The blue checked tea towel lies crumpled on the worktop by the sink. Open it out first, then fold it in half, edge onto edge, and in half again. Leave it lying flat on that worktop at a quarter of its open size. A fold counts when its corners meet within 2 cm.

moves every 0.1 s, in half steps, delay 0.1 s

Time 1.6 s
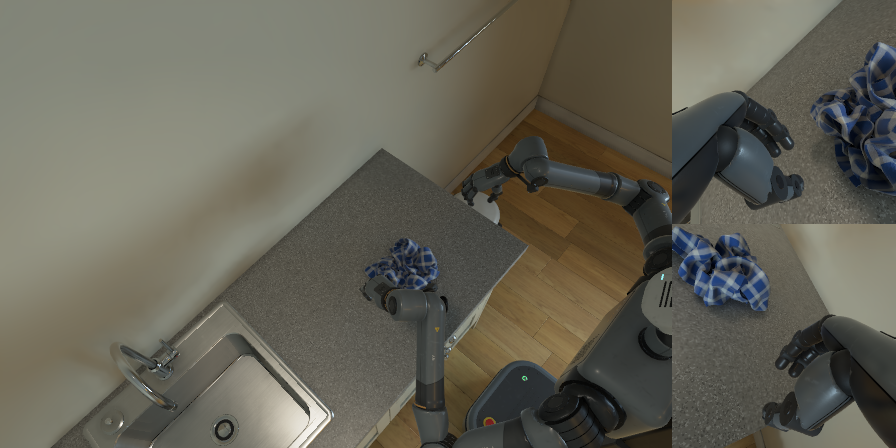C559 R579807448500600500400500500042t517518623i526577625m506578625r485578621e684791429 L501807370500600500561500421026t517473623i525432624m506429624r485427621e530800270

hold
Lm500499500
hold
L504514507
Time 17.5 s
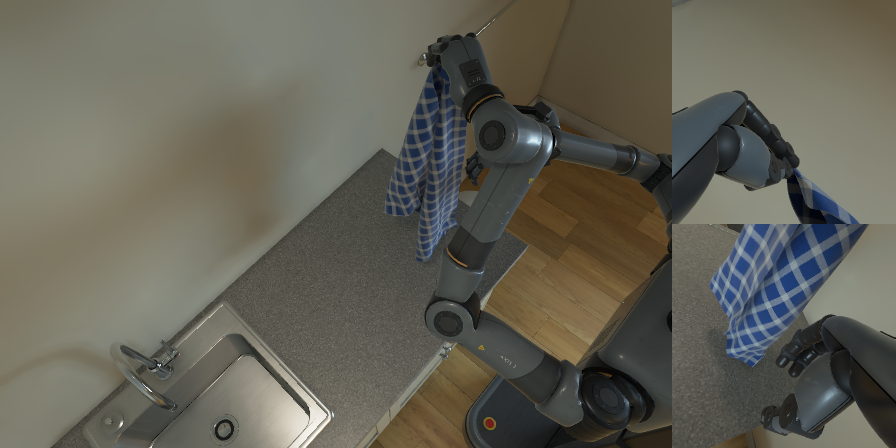C559 R579780448500600500400500499046t517516623i526578625m506578625r485578621e684763429 L532645417471558576521582446000t513458623i523454623m506451625r487453621e533716326

R458530474 L428534430491500496500
R452536469500502500500 L425542429490500495500
R447540467500506500500 L429548431488500496500
R444546467500508500500 L435554437485500495500
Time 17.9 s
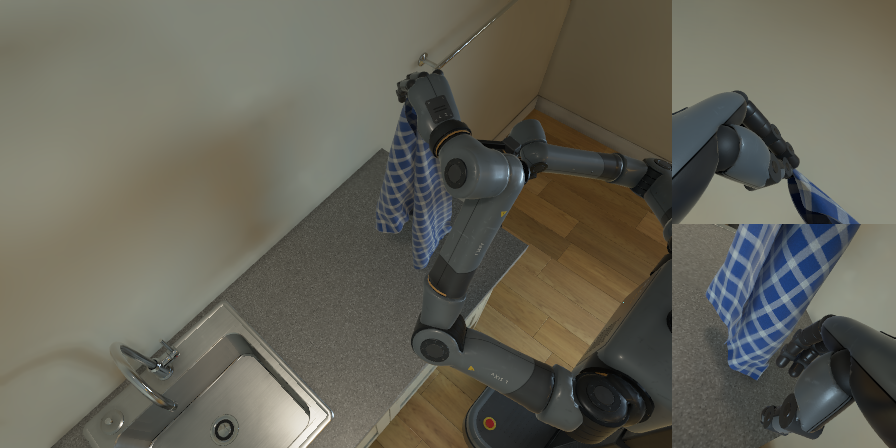C559 R570787442500600500400500499046t517516623i526578625m506578625r485578621e678766429 L518653402473564572523577441000t513458623i523454623m506451625r487453621e526722316

R442550463500508500500 L436558439485500495500
R438548461501508502500 L436558439487500494500
R438548461501510502500 L435560437487500494500
R438548461501510502500 L436560436488500496500
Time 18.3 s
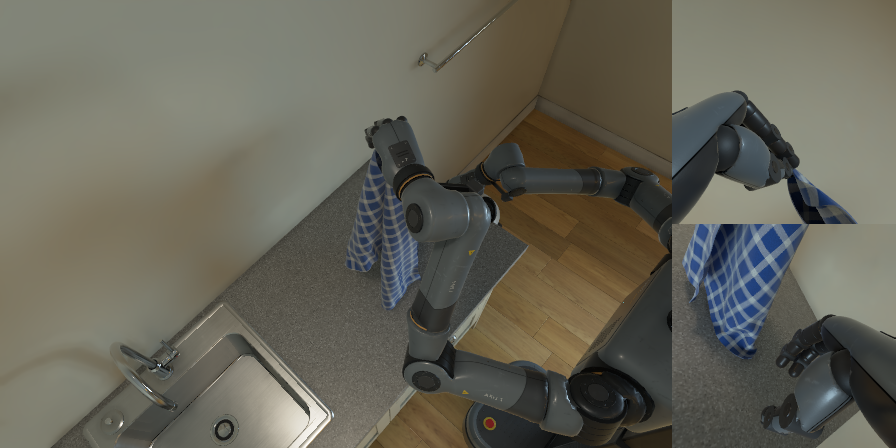C559 R557797434500600499400500505046t517516623i526578625m506578625r485578621e667772426 L504666388475571565526570433000t513458623i523454623m506451625r487453621e521731305

R438550461501508502500 L435560437488500496500
R441548462500508500500 L437558440485500495500
R445546464500508500500 L442556444485500495500
R454538472501508502500 L453546454491500496500
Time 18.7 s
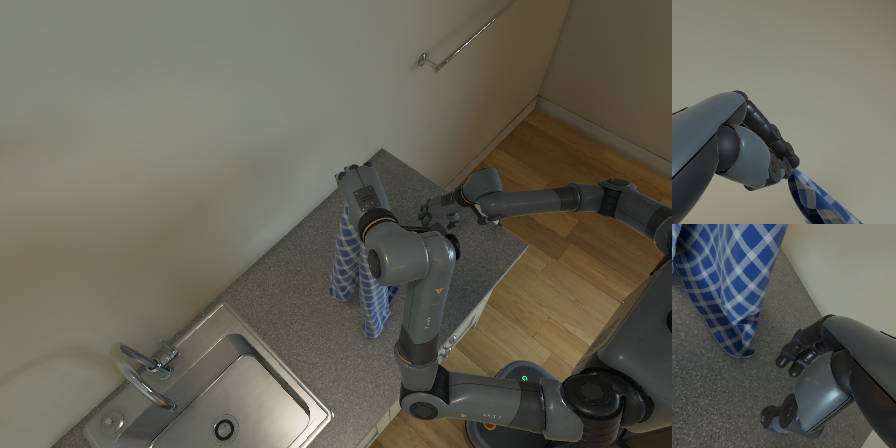C559 R544808425501600500401501512046t517516623i526578625m506578625r485578621e656777422 L491679374478578559528563427000t513458623i523454623m506451625r487453621e519739294

R467526481501506502500 L467534466493500497500
R484514489 L484518482494500499500
hold
hold
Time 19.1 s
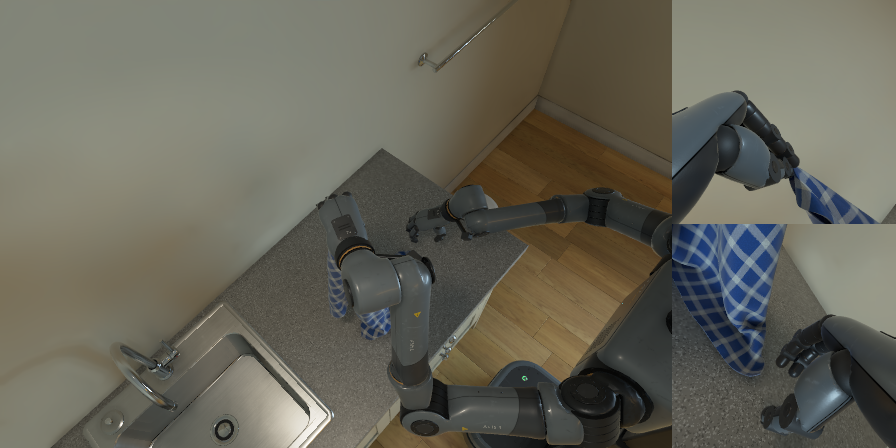C559 R536814420501600500401501516046t517516623i526578625m506578625r485578621e649779418 L483687366480581554529558424000t513458623i523454623m506451625r487453621e519743289

hold
hold
hold
hold
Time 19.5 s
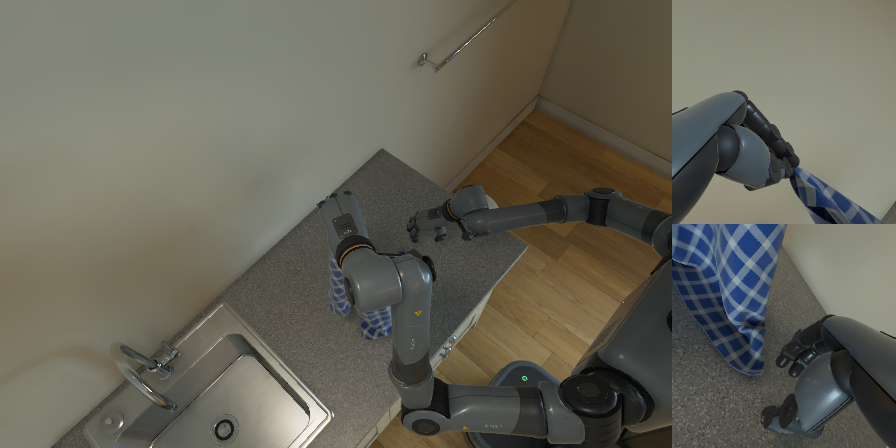C559 R536814421500600500401500516046t517516623i526578625m506578625r485578621e649779418 L483687367480582554529558424000t513458623i523454623m506451625r487453621e519742289

L499498498
hold
hold
hold
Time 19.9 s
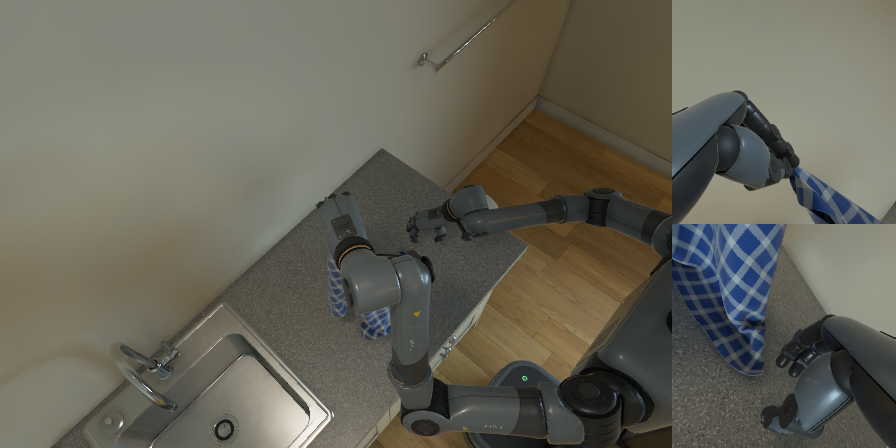C559 R536814421500600500401500516046t517516623i526578625m506578625r485578621e649779418 L483687366480582554529558424000t513458623i523454623m506451625r487453621e519742289

hold
hold
hold
hold
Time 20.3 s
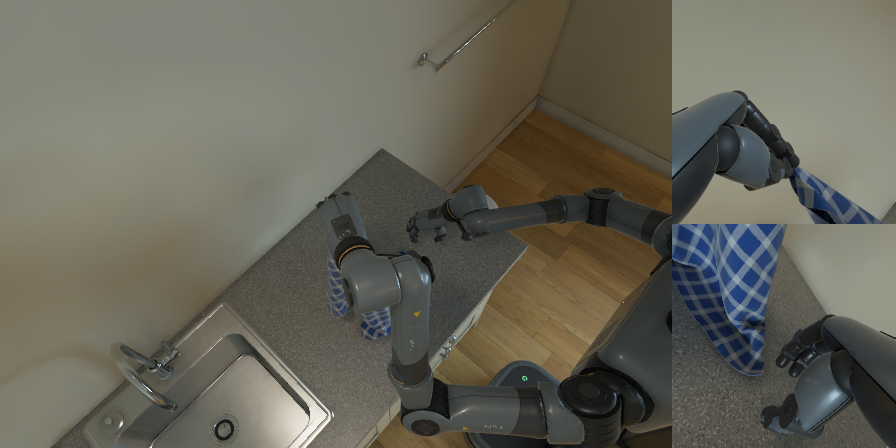C559 R536814421500600500401500516046t517516623i526578625m506578625r485578621e649779418 L483687366480582554529558424000t513458623i523454623m506451625r487453621e519742289

hold
hold
hold
hold
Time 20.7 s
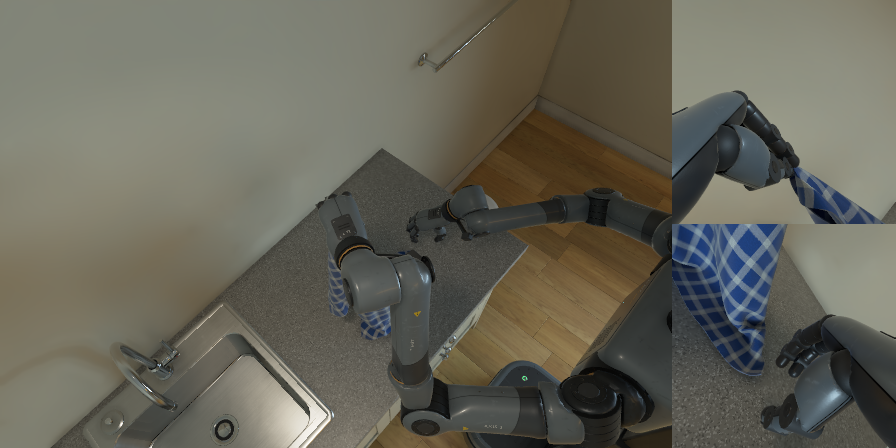C559 R536814421500600500401500516046t517516623i526578625m506578625r485578621e649779418 L483687366480582554529558424000t513458623i523454623m506451625r487453621e519742289

hold
hold
hold
hold
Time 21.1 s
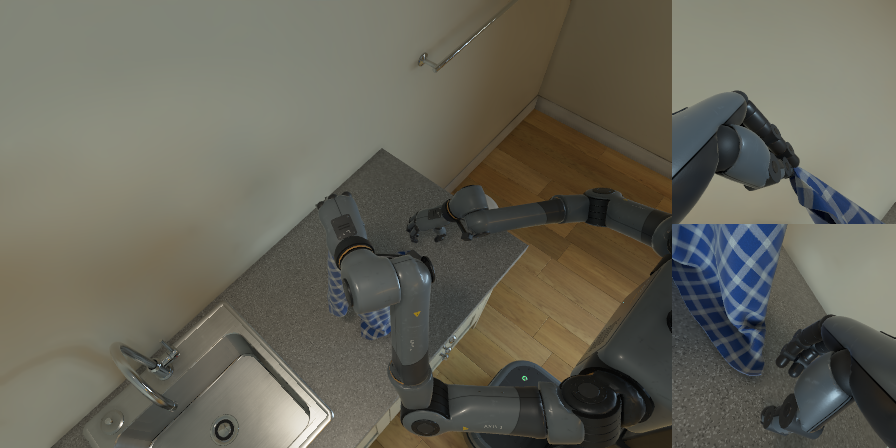C559 R536814421500600500401500516046t517516623i526578625m506578625r485578621e649779418 L483687366480582554529558424000t513458623i523454623m506451625r487453621e519742289

hold
hold
hold
hold
hold
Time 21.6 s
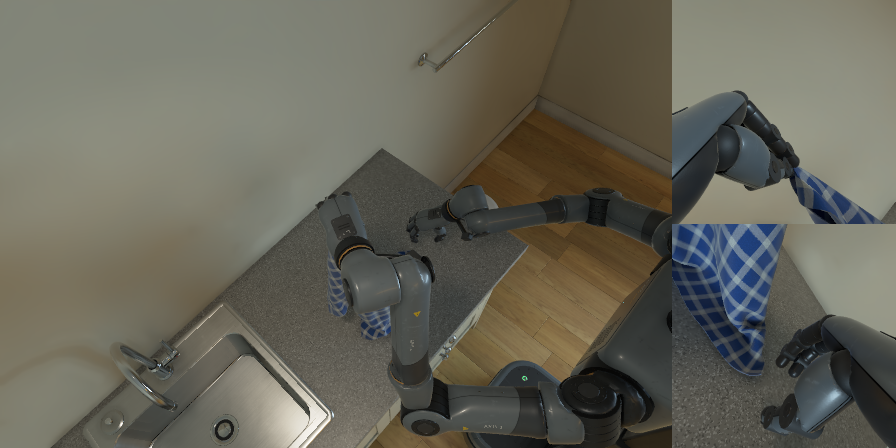C559 R536814421500600500401500516046t517516623i526578625m506578625r485578621e649779418 L483687366480582554529558424000t513458623i523454623m506451625r487453621e519742289

hold
hold
hold
hold
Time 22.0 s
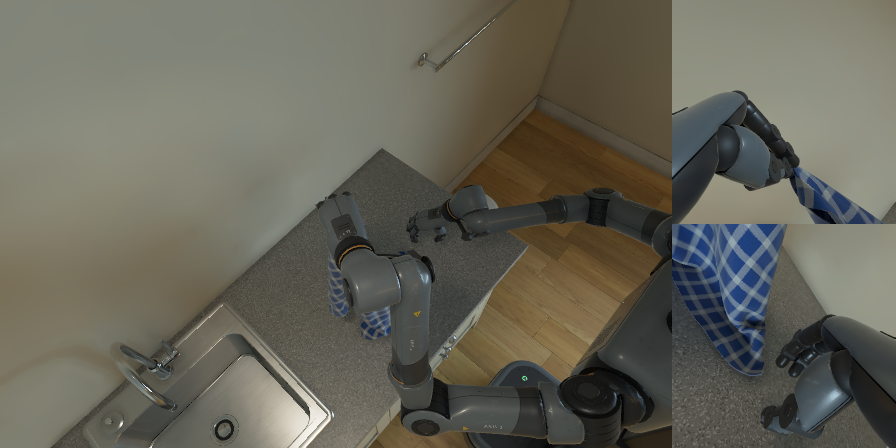C559 R536814421500600500401500516046t517516623i526578625m506578625r485578621e649779418 L483687366480582554529558424000t513458623i523454623m506451625r487453621e519742289

Re501494506
R500500500e506468525
R500500500e507444541
Re506432543
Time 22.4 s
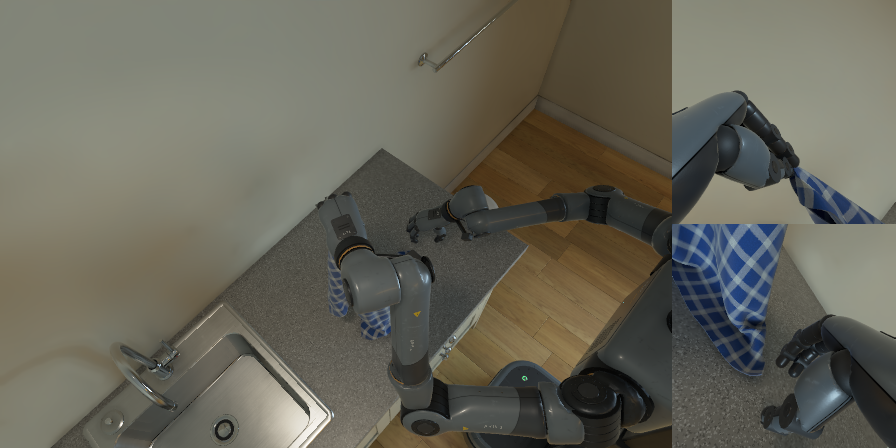C559 R536814420500600500401500516046t517516623i526578625m506578625r485578621e649777420 L483687366480582554529558424000t513458623i523454623m506451625r487453621e519742289

R503502501e503428538
Re500426533
Re496424528
R502500499e492426521
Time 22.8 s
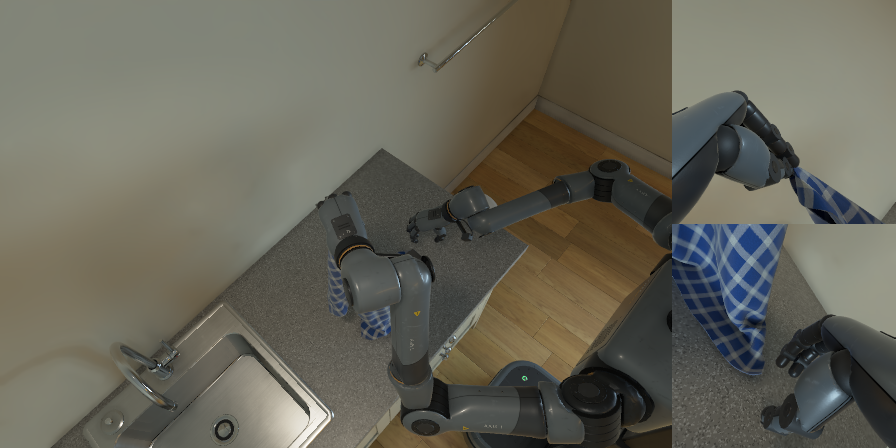C559 R536814421500600500401500516046t517516623i526578625m506578625r485578621e650761429 L483687366480582554529558424000t513458623i523454623m506451625r487453621e519742289

R503500501e486428516
R503502501499500498500e483428511
Re480430505
Re479432501
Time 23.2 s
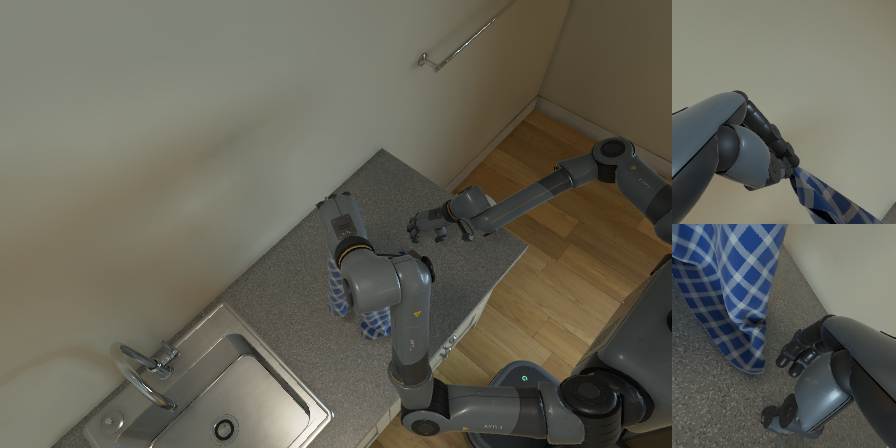C559 R536814421500600500401500516046t517516623i526578625m506578625r485578621e647745432 L483687366480582554529558424000t513458623i523454623m506451625r487453621e519742289

R502498499498502501500t500496500i500504500m500505500r500504500e486448500 L503498501
R503498498494508506500t500495500i500505500r500505500e501480502 L503494505500498500500
R504496495490512511500 L507486512503496501500
R506494491486516518500 L513478520504494502500
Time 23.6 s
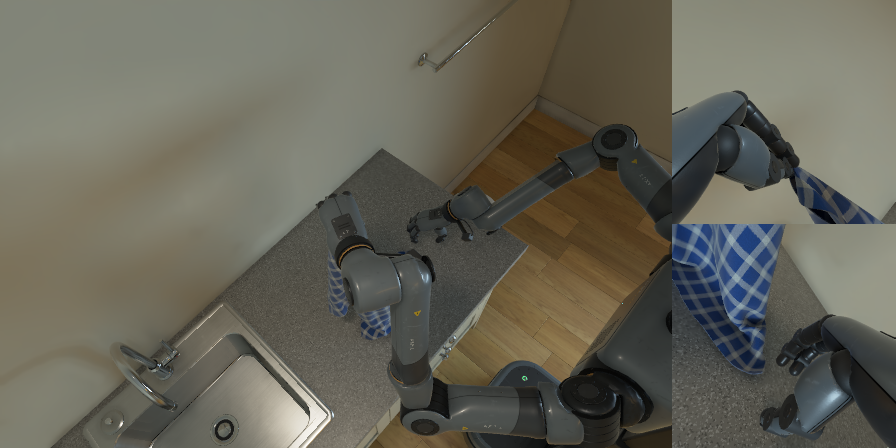C559 R536814420498600498402499518052t517513623i527581625m506581625r484581621e645735433 L483687367479582554529558424000t513458623i523454623m506451625r487453621e519742289

R507492489483518522500m500501500 L515476524505492504500
R509490488480520522500 L516474525505492504500
R507490489480522522500 L513474525505492504500
R506490487482524523500 L511474526507490503500
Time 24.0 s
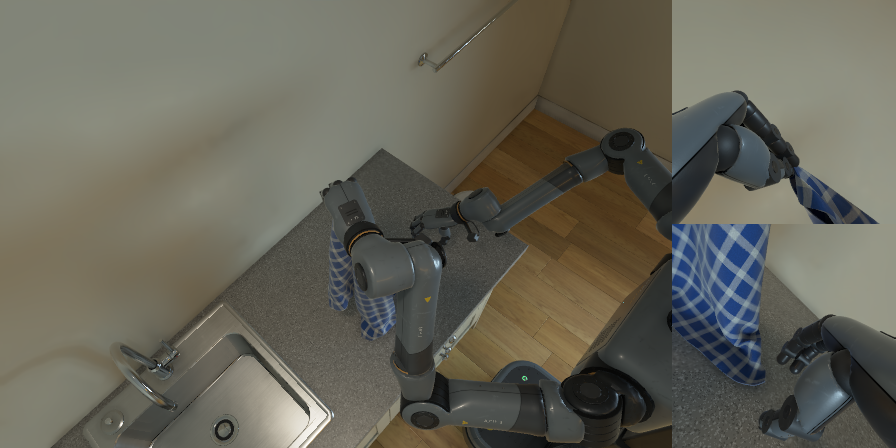C559 R537812418484598487406488532056t517511623i527583625m506583625r484583621e653743434 L485682372475580555532561427000t513458623i523454623m506451626r487453621e519739292

R506492487482522523500 L513474525507490503500
R506492487480522524500 L513474525505492504500
R506492487480522524500 L513474525505492504500
R507492484480522524500 L514474527507492503500
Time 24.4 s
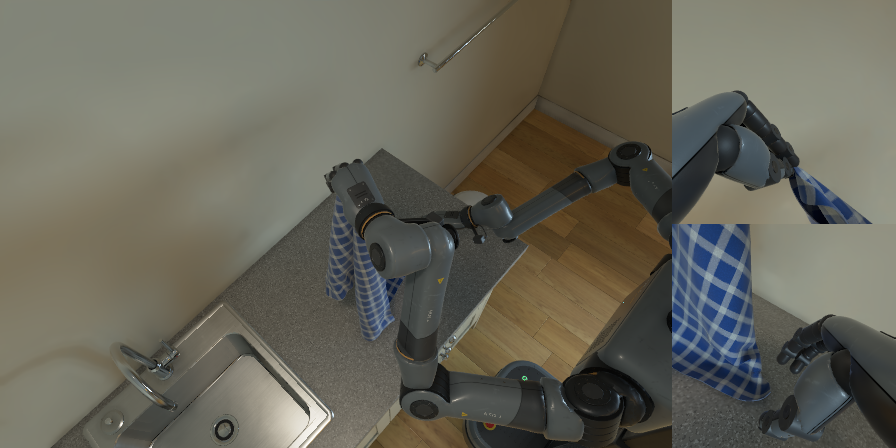C559 R538811415467592479414480547056t517511623i527583625m506583625r484583621e663755433 L487677377470577556535564431000t513458623i523454624m506451626r487453621e519736296

R507492484482522523500e534566474 L515474524507492503500
R506494487482522523500e530566469 L513474525505492504500
R505494485482522523500e528570461 L513474525504490502500
R505492485480522524500e526572455 L513474525504490502500
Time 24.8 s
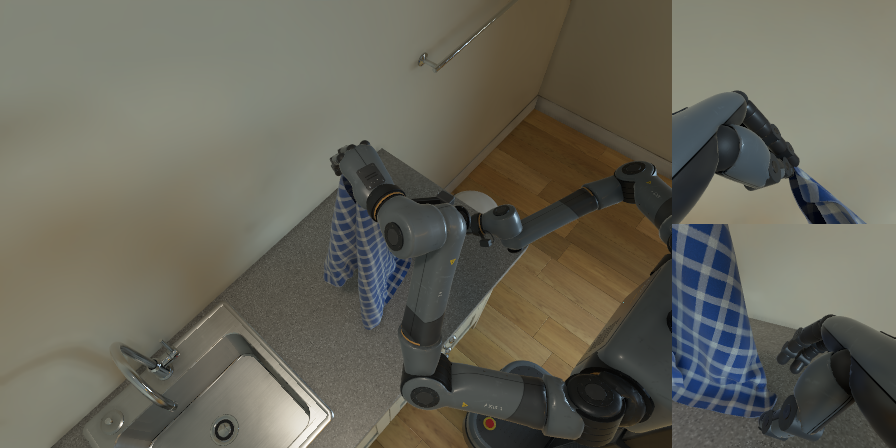C559 R539808412446580473429474566056t517511623i527583625m506583625r484583621e670770428 L490670383464574557537568437000t513457623i523453624m506451626r487453621e520732300

R507492484480522524500e523570450 L513474525505492504500
R507494484482522523500 L513474525507492503500
R505494485482522523500 L513474525507492503500
R505494485480522524500 L513474525505492504500
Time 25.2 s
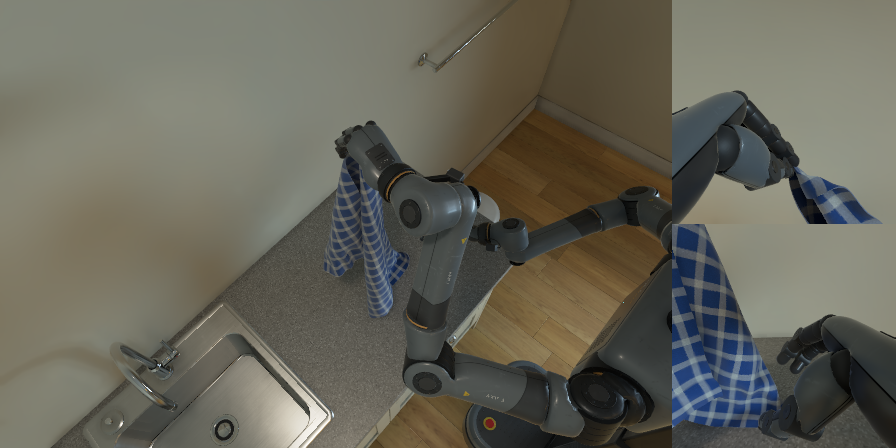C559 R540806408429565473446474580056t517511623i527583625m506583625r484583621e675784417 L492665389459571557540570441000t513457623i523453624m506451625r487453621e521727305

R505494485480524524500 L513474525505492504500
R505494485482524523500 L513474525505490504500
R505494485482522523500e503548425 L515474524507490503500
R505492485482522523500e499540427 L515474524507492503500
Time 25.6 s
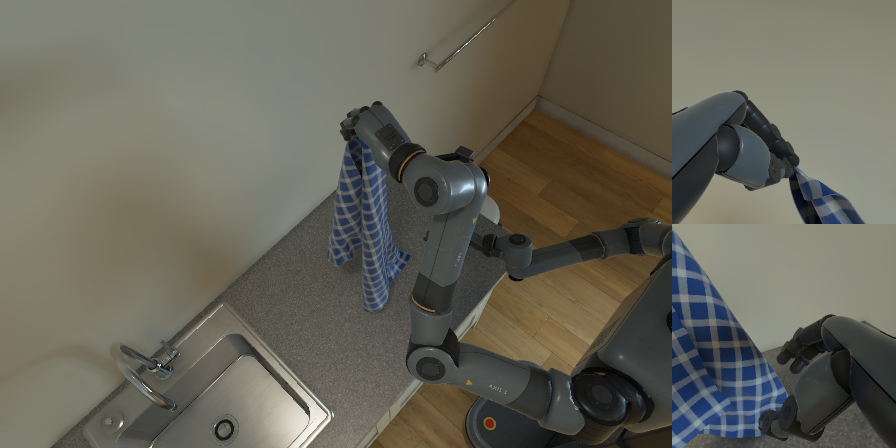C559 R541805405415547478465480591056t517511623i527583625m506583625r484583621e678798401 L495659394453568556542573447000t513457623i523453624m506451625r487453621e523723310

R506494482482522523500e496538422 L514474527505492504500
R506494482482522523500e494532422 L511476526505492504500
R504494483482522523500e492526427 L512476523505492504500
R502494485480520522500 L512476523505492504500
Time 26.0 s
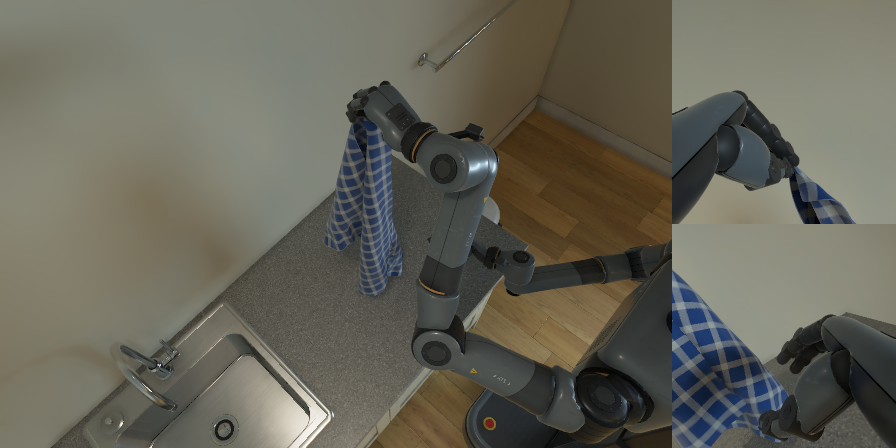C559 R542803402405530487483489598056t517511623i527583625m506583625r484583621e678806385 L497654400448565556543576452000t513457623i523453624m506451625r487453621e526718315

R503494486484518519500 L511480521505492504500
R504496491490512514500 L510484515
R501498494494508509500 L506490510503498501500
hold
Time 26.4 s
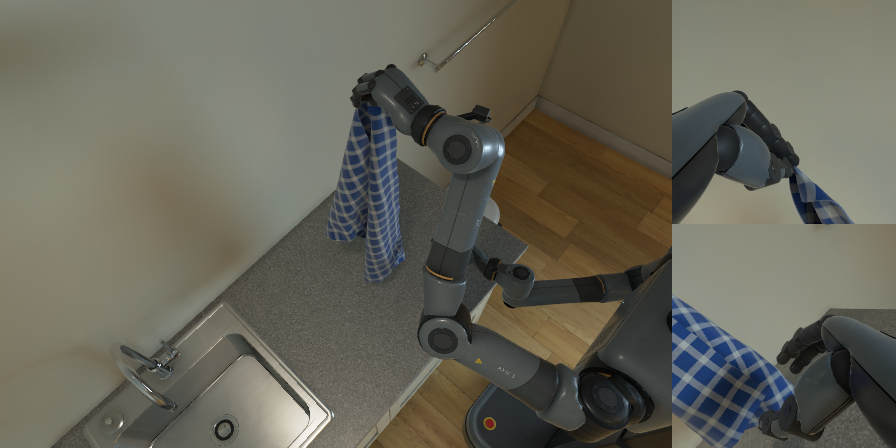C559 R542802400401516497497499600056t517511623i527583625m506583625r484583621e676809374 L499649404444562555544579456000t513457623i523453624m506451625r487453621e529714319

hold
hold
hold
hold
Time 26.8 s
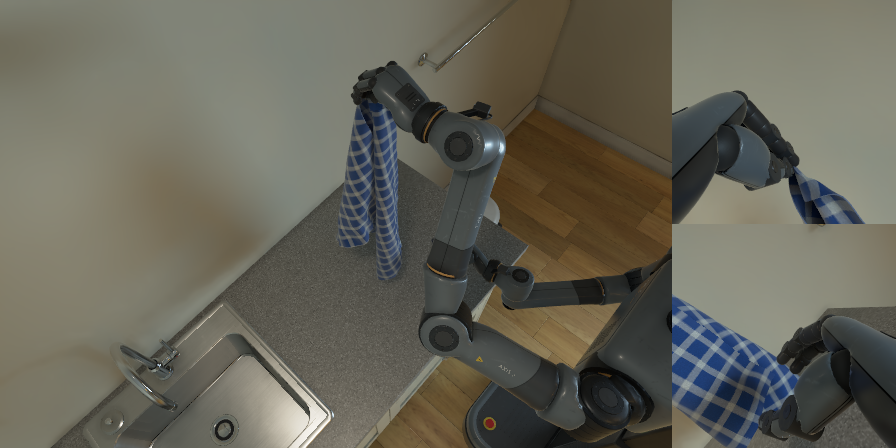C559 R542801399401514499499500600056t517511623i527583625m506583625r484583621e675809373 L499649405444562555544579457000t513457623i523453624m506451625r487453621e529714320

hold
hold
hold
hold
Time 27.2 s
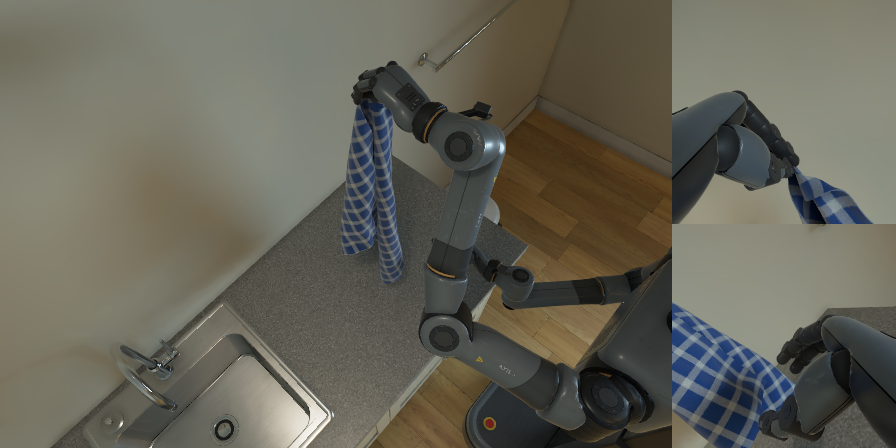C559 R542801399401514499499500600056t517511623i527583625m506583625r484583621e675809373 L499649405444561555544579457000t513457623i523453624m506451625r487453621e529714320

hold
hold
hold
hold
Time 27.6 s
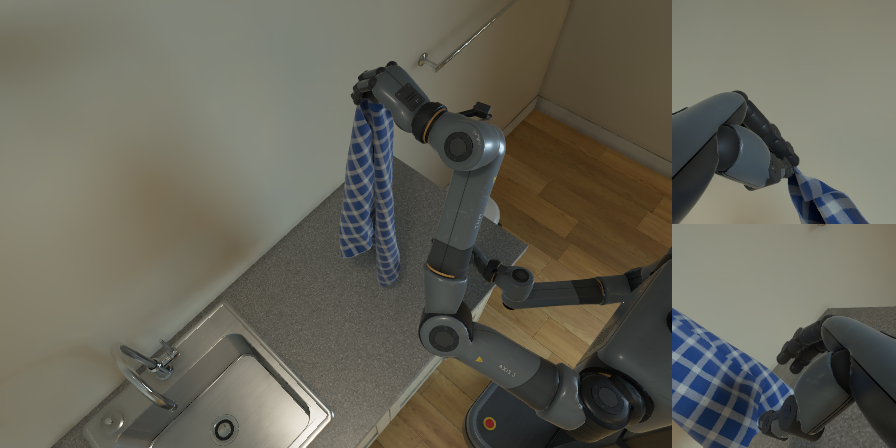C559 R542801399401514499499500600056t517511623i527583625m506583625r484583621e675809373 L499649405444561555544579457000t513457623i523453624m506451625r487453621e529714320

hold
hold
hold
hold
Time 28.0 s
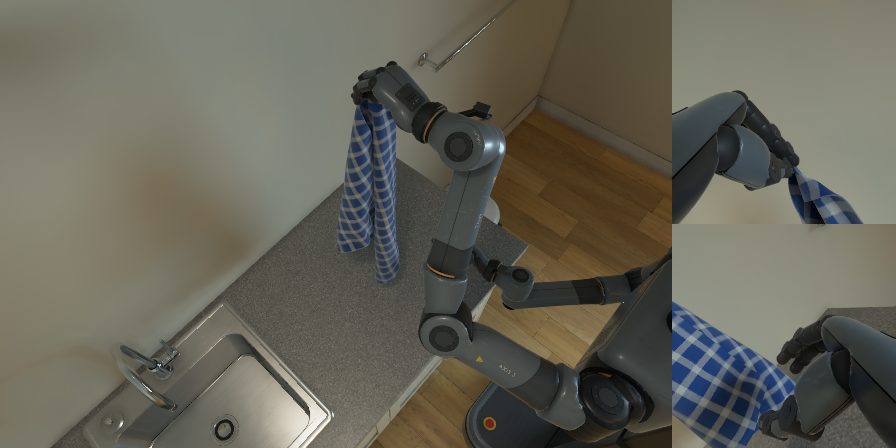C559 R542801399401514499499500600056t517511623i527583625m506583625r484583621e675809373 L499649405444561555544579457000t513457623i523453624m506451625r487453621e529714320

hold
hold
hold
hold
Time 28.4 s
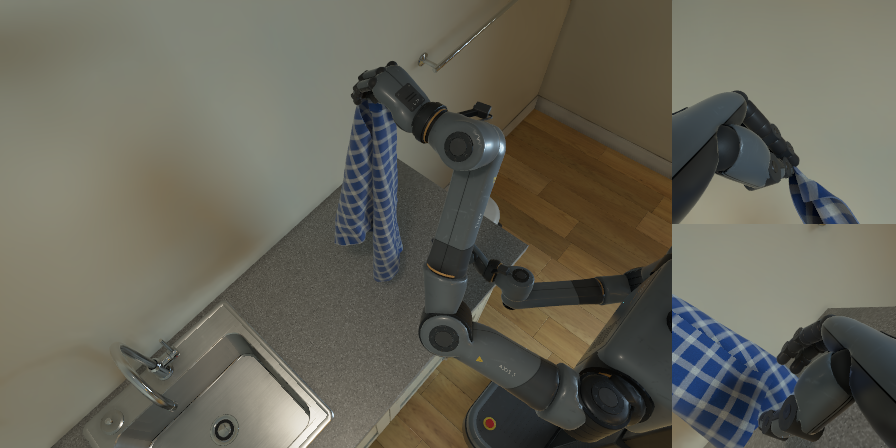C559 R542801399401514499499500600056t517511623i527583625m506583625r484583621e675809373 L499649405444561555544579457000t513457623i523453624m506451625r487453621e529714320

hold
hold
hold
hold
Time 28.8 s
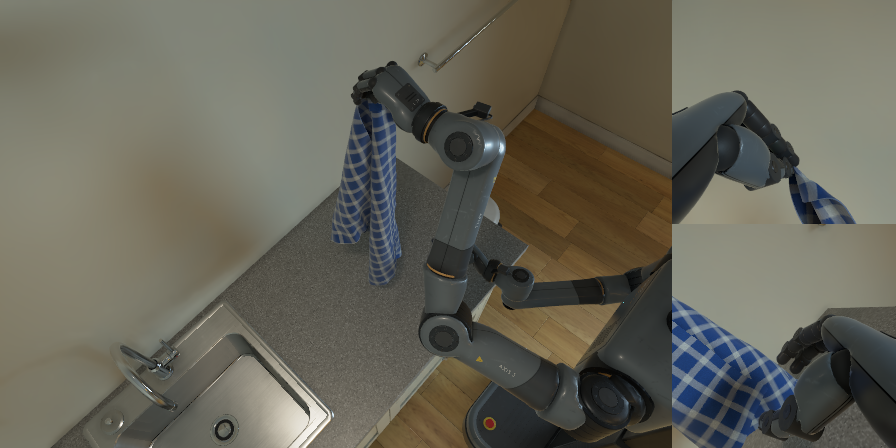C559 R542801399401514499499500600056t517511623i527583625m506583625r484583621e675809373 L499649405444561555544579457000t513457623i523453624m506451625r487453621e529714320

hold
hold
hold
hold
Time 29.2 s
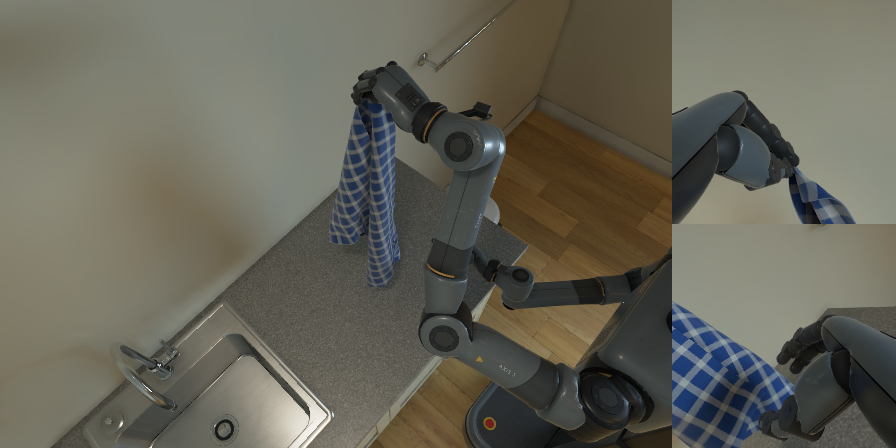C559 R542801399401514499499500600056t517511623i527583625m506583625r484583621e675809373 L499649405444561555544579457000t513457623i523453624m506451625r487453621e529714320

hold
hold
hold
hold
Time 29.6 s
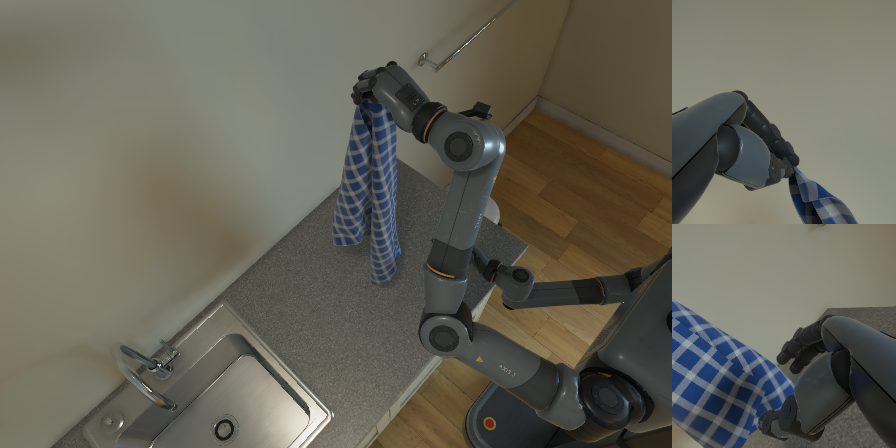C559 R542801399401514499499500600056t517511623i527583625m506583625r484583621e675809373 L499649405444561555544579457000t513457623i523453624m506451625r487453621e529714320

hold
hold
hold
hold
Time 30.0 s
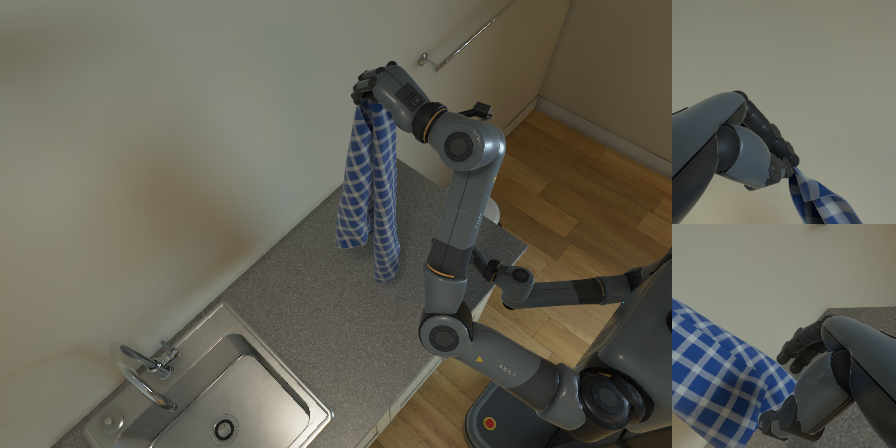C559 R542801399401514499499500600056t517511623i527583625m506583625r484583621e675809373 L499649405444561555544579457000t513457623i523453624m506451625r487453621e529714320

hold
hold
hold
hold
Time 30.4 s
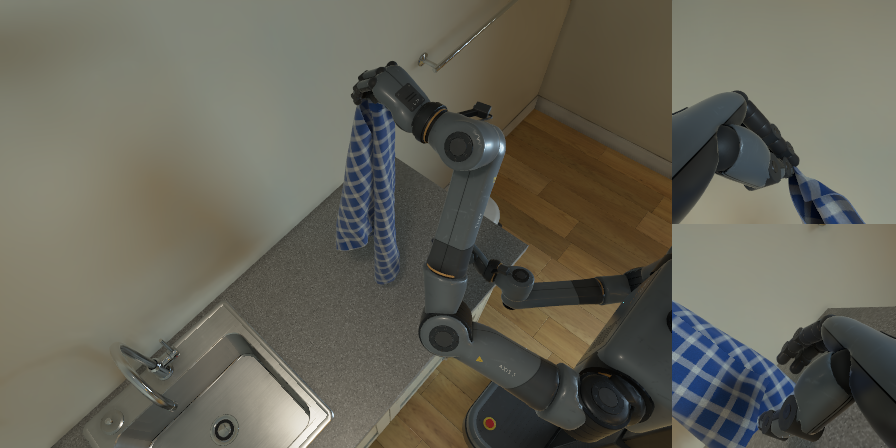C559 R542801399401514499499500600056t517511623i527583625m506583625r484583621e675809373 L499649405444561555544579457000t513457623i523453624m506451625r487453621e529714320

hold
hold
hold
hold
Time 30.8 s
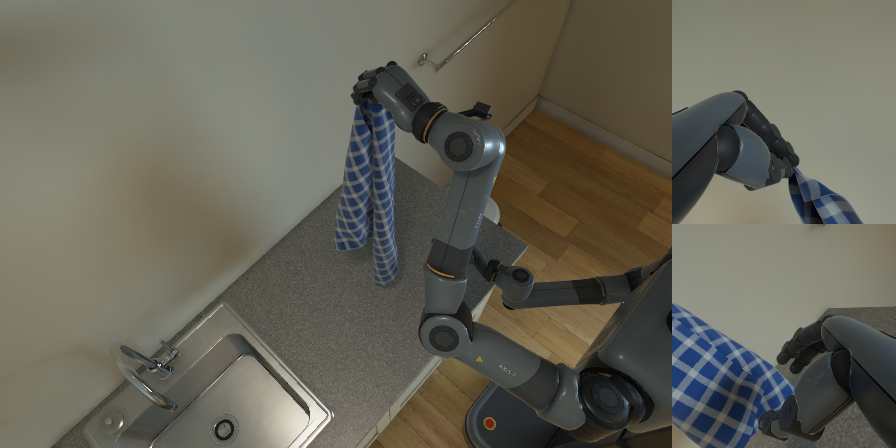C559 R542801399401514499499500600056t517511623i527583625m506583625r484583621e675809373 L499649405444561555544579457000t513457623i523453624m506451625r487453621e529714320

hold
hold
hold
hold
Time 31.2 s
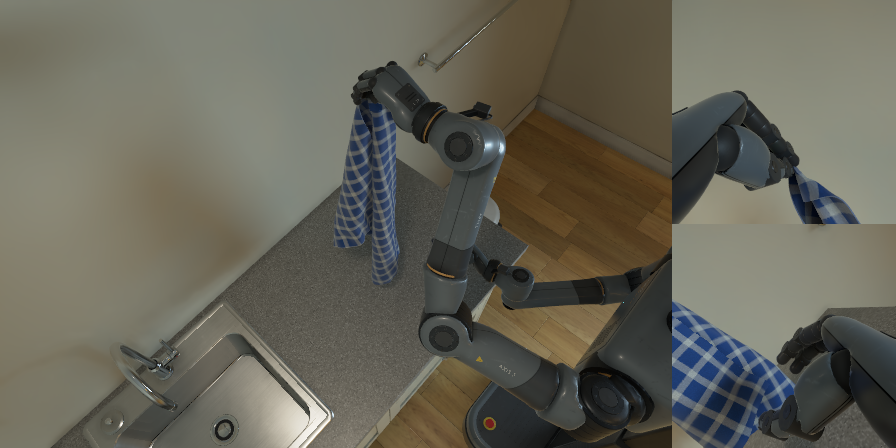C559 R542801399401514499499500600056t517511623i527583625m506583625r484583621e675809373 L499649405444561555544579457000t513457623i523453624m506451625r487453621e529714320

hold
hold
hold
hold
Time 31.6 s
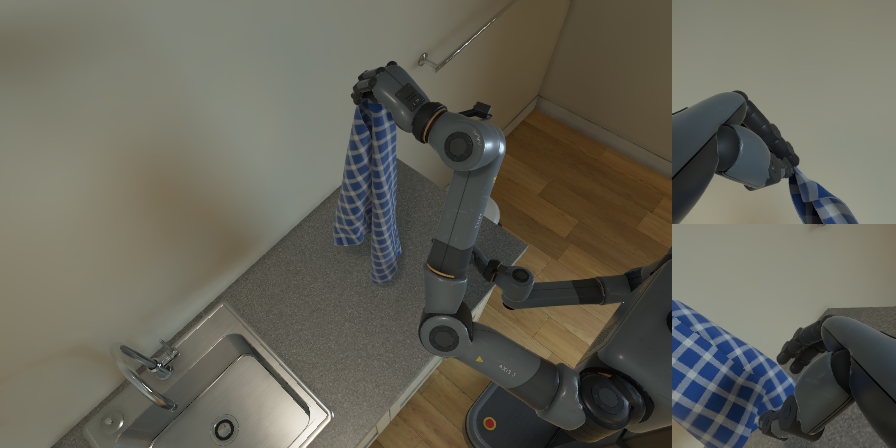C559 R542801399401514499499500600056t517511623i527583625m506583625r484583621e675809373 L499649405444561555544579457000t513457623i523453624m506451625r487453621e529714320

hold
L496506490497510499500
L490510480497522499500
L485514472496528498500
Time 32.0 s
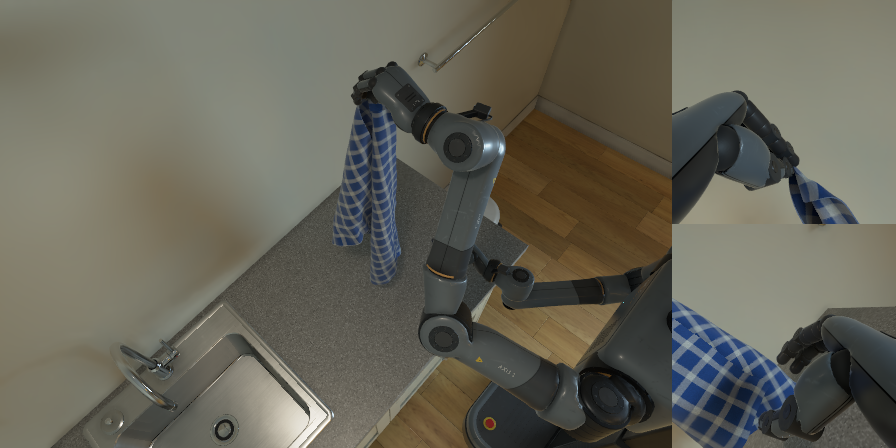C559 R542801399401514499499500600056t517511623i527583625m506583625r484583621e675809373 L499649404445562556543578455000t513457623i523453624m506451625r487453621e529715319

L483516468496530498500
L484516470496532498500
L488514472496532498500
L488514472494532499500e486510471
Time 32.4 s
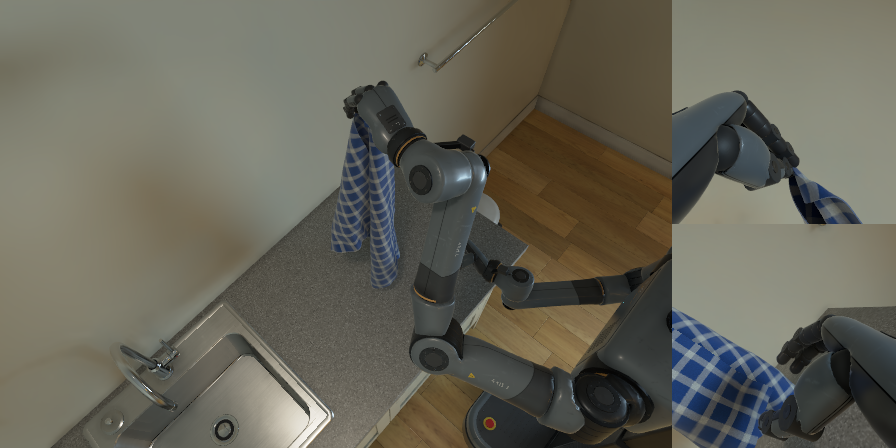C559 R542801399401514499499500600056t517511623i527583625m506583625r484583621e675809373 L496653399460564565533577445000t513458623i523454624m506451625r487453621e525720312

L486516473494532499500e489506474
L485516472495532496500e492506479
L485516472495532496500
L485514472496532498500
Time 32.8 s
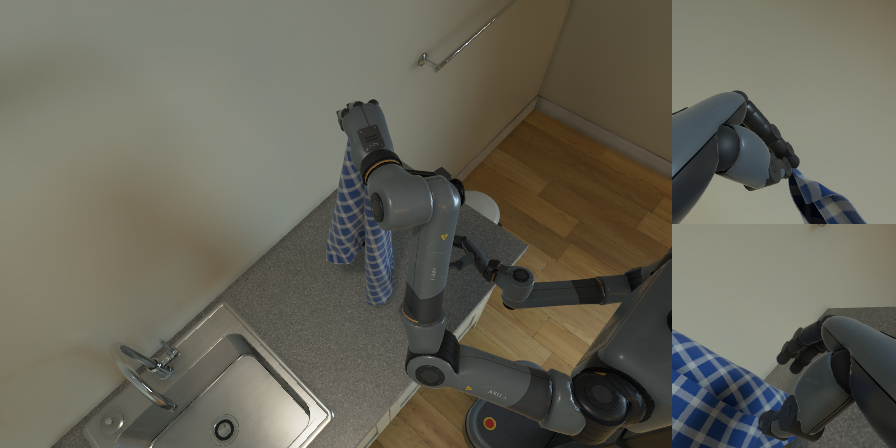C559 R542801399401514499499500600056t517511623i527583625m506583625r484583621e675809373 L494657393477567570519574435000t513458623i523454623m506451626r487453621e522722307

L484516475496532498500
L489514479496528498500
L492510484496522498500
L496504490497514499500
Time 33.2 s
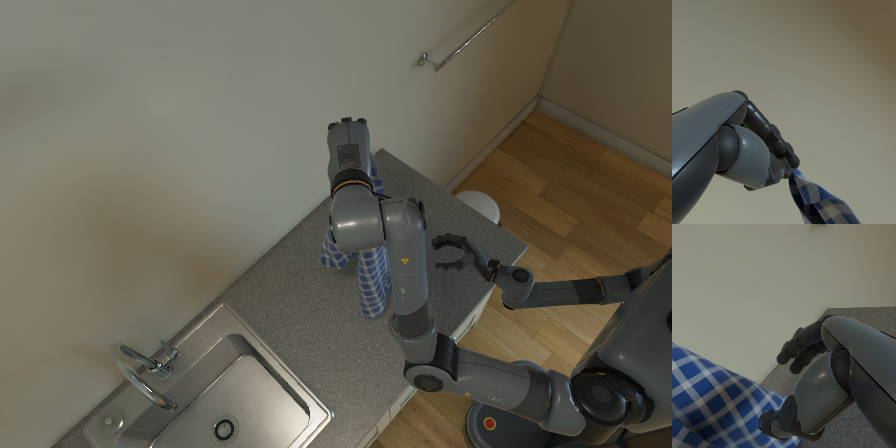C559 R542801399401514499499500600056t517511623i527583625m506583625r484583621e676809373 L491660387495570572505572431000t513458623i523455623m506450626r487453621e522722305

hold
hold
hold
hold
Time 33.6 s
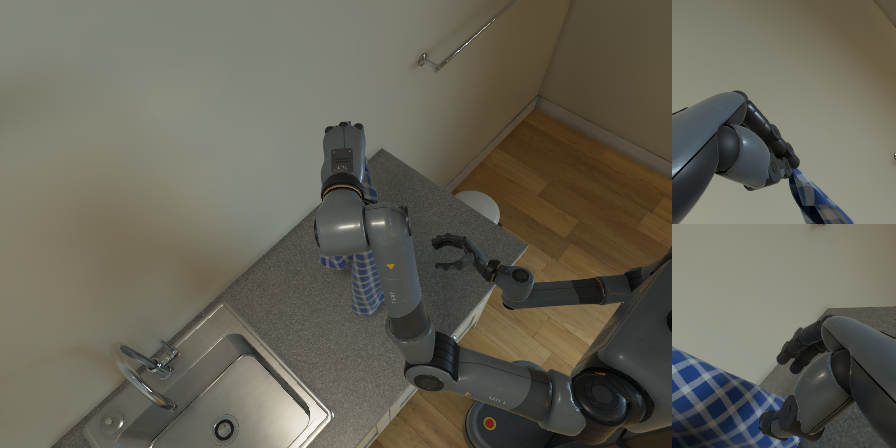C559 R542801399401514499499500600056t517511623i527583625m506583625r484583621e675809373 L491661386499570571501571430000t513458623i523455623m506450626r487453621e522721305

hold
hold
hold
hold
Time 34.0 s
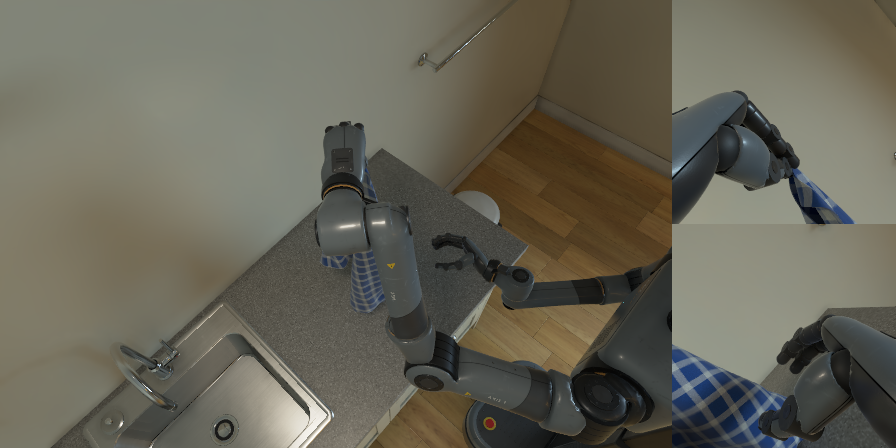C559 R542801399401514499499500600056t517511623i527583625m506583625r484583621e675809373 L491661386499570571501571430000t513458623i523455623m506450626r487453621e522721305

hold
hold
hold
hold
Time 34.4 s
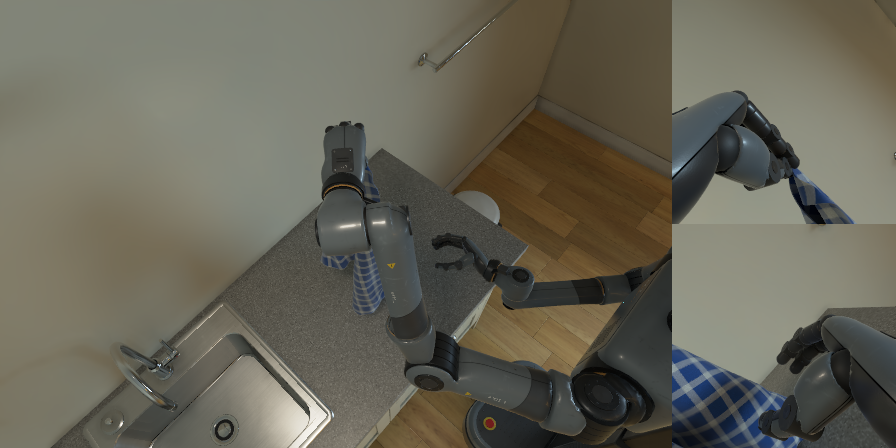C559 R542801399401514499499500600056t517511623i527583625m506583625r484583621e675809373 L491661386499570571501571430000t513458623i523455623m506450626r487453621e522721305

hold
hold
hold
hold
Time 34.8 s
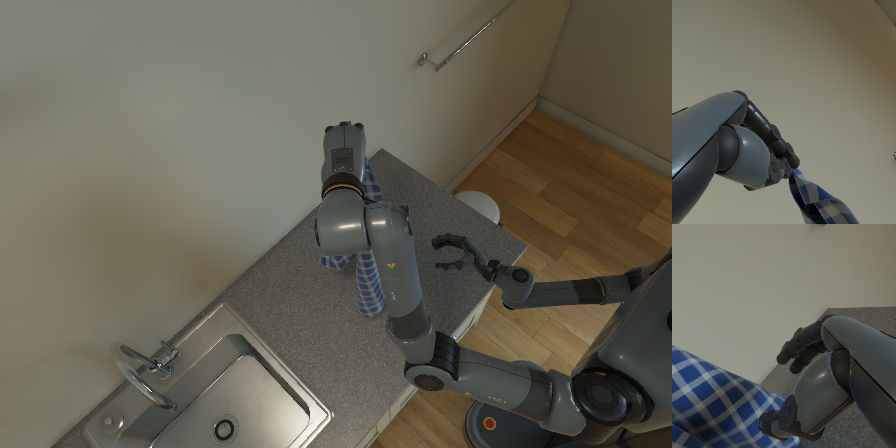C559 R542801399401514499499500600056t517511623i527583625m506583625r484583621e675809373 L491661386499570571501571430000t513458623i523455623m506450626r487453621e522721305

hold
hold
hold
hold
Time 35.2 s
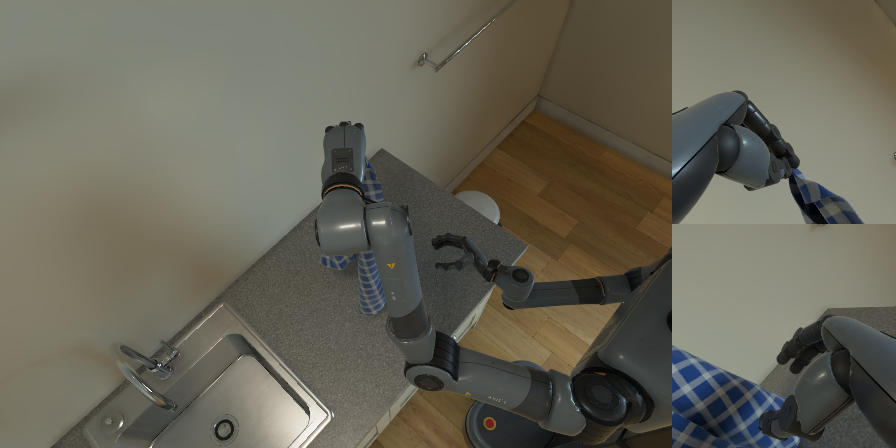C559 R542801399401514499499500600056t517511623i527583625m506583625r484583621e675809373 L491661386499570571501571430000t513458623i523455623m506450626r487453621e522721305

hold
hold
hold
hold
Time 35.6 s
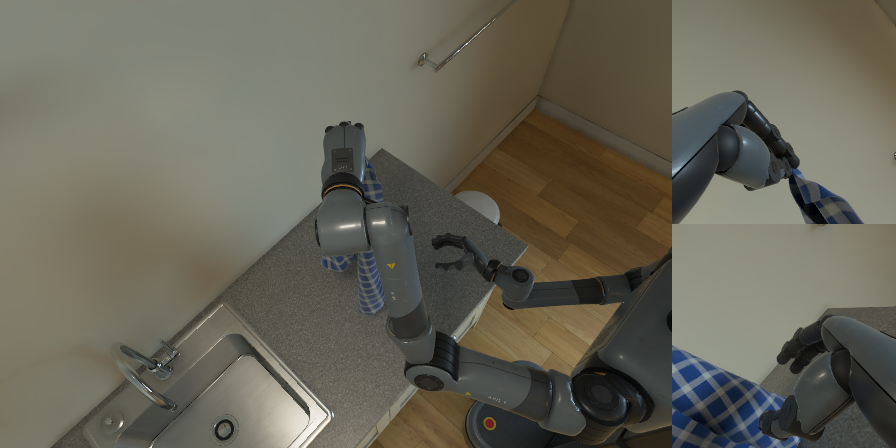C559 R542801399401514499499500600056t517511623i527583625m506583625r484583621e675809373 L491661386499570571501571430000t513458623i523455623m506450626r487453621e522721305

hold
hold
hold
hold
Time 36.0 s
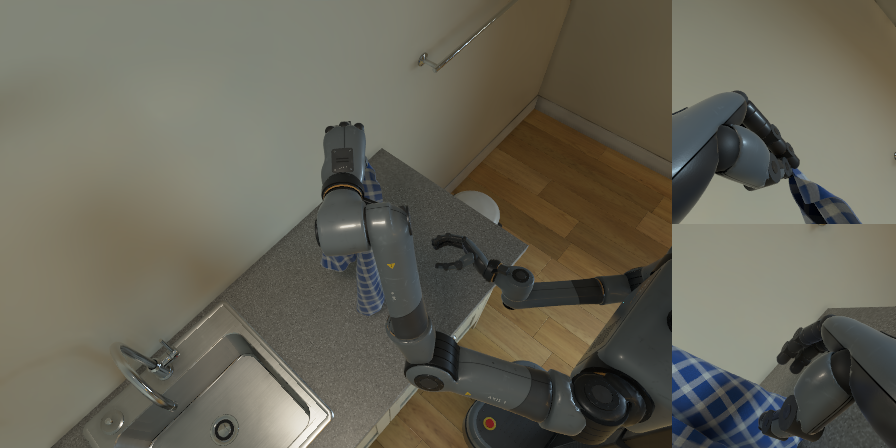C559 R542801399401514499499500600056t517511623i527583625m506583625r484583621e675809373 L491661386499570571501571430000t513458623i523455623m506450626r487453621e522721305

hold
hold
hold
hold
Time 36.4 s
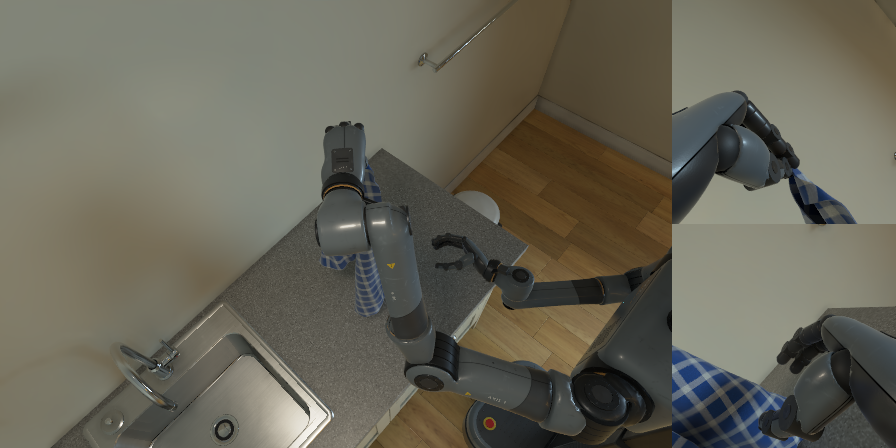C559 R542801399401514499499500600056t517511623i527583625m506583625r484583621e675809373 L491661386499570571501571430000t513458623i523455623m506450626r487453621e522721305

hold
hold
hold
hold
